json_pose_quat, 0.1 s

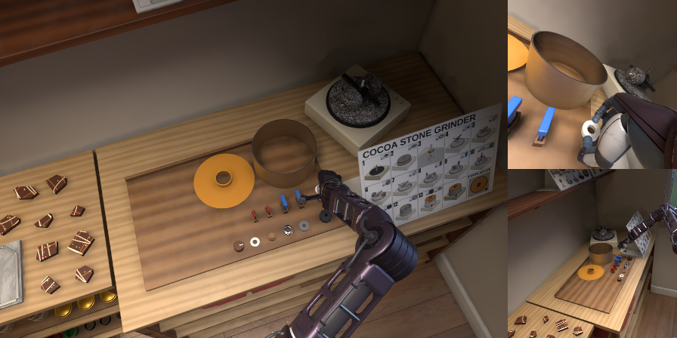R 297 -627 84, 9 3 -100, 60 -80 3, 13, tips 14 21 91, 15 55 92, 5 37 55, -8 35 48, -18 34 44. Base. Camera 50 -179 1156, 36 -31 -88, -74 -67 -7
{"arm": {"position": [0.297, -0.627, 0.084], "rotation": [0.001, -0.948, -0.316, -0.049], "gripper": 0.013, "thumb": [0.014, 0.021, 0.091], "index": [0.015, 0.055, 0.092], "middle": [0.005, 0.037, 0.055], "ring": [-0.008, 0.035, 0.048], "little": [-0.018, 0.034, 0.044]}, "base": [0.000, 0.000, 0.000]}

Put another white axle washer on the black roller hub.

{"arm": {"position": [0.293, -0.639, 0.110], "rotation": [-0.015, -0.933, -0.358, 0.028], "gripper": 0.000, "thumb": [0.014, 0.023, 0.090], "index": [0.015, 0.049, 0.090]}}
